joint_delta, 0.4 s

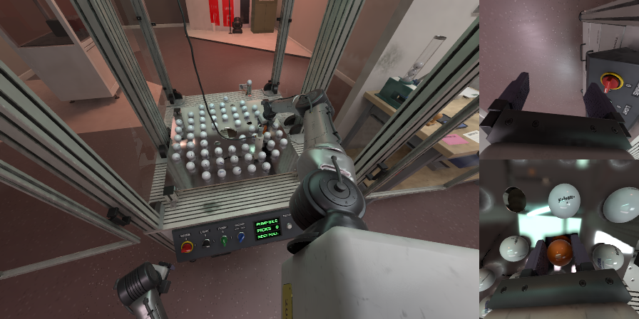R joints 94 99 -137 51 122 -38 -3, 166 -907 881, 20 -28 -94, -82 -57 0, 40. L joints 24 -7 -41 85 11 -108 44, 446 -51 801, 0 0 -100, 0 -100 0, 94. Torso joints 374. Base. Head -80 50. Camera 173 -76 1519, 11 -63 -77, -98 -17 0

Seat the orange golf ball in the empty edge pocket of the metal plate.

R499501501502498501502518 B500500500 E501500
